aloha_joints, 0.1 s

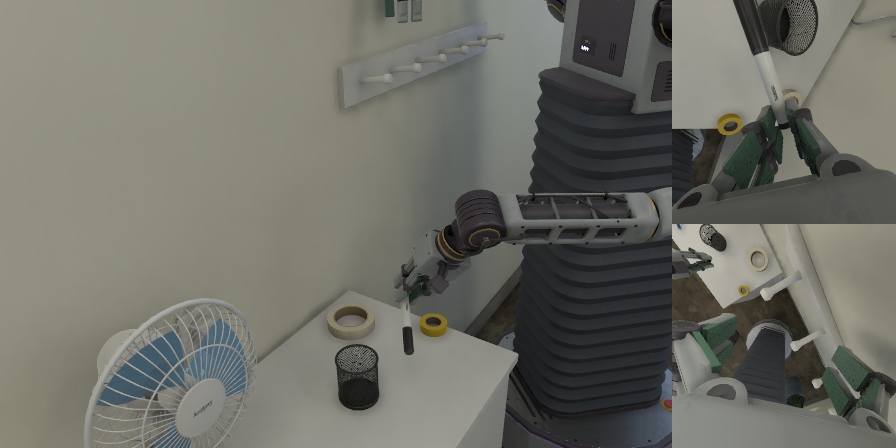R joints 140 11 -125 78 142 -85 48, 570 -11 644, 0 0 -100, 0 -100 0, 112. L joints 18 39 -12 83 67 -67 88, 654 361 199, 41 -44 -80, 90 6 43, 16. Torso joints 490. Camera 859 1197 779, -8 -89 -45, -99 12 -7
[0.308, 0.688, -0.216, 1.451, 1.165, -1.170, 1.534, 0.14, 2.435, 0.195, -2.184, 1.357, 2.473, -1.479, 0.843, 1.00, 0.490]

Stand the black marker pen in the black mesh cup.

[0.278, 0.670, -0.162, 1.467, 1.178, -1.098, 1.632, 0.00, 2.435, 0.195, -2.185, 1.358, 2.472, -1.478, 0.843, 1.00, 0.490]
